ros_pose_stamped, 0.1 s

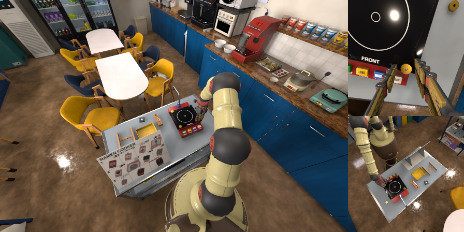R 592 -261 103, 0 0 -100, 35 -94 0, 43. Base. Head -19 53. Camera 50 164 1014, 57 -20 -80, -33 -95 0
pose: {position: {x: 0.5917, y: -0.2607, z: 0.1032}, orientation: {x: -0.984, y: -0.179, z: 0.000, w: 0.001}}
gripper: {position: 0.0431}
base: {forward: 0.0000, left: 0.0000, turn_left: 0.000}
head: {pan: -0.332, tilt: 0.923}

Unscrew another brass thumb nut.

pose: {position: {x: 0.5918, y: -0.2614, z: 0.1023}, orientation: {x: -0.998, y: 0.056, z: 0.000, w: 0.001}}
gripper: {position: 0.0152}
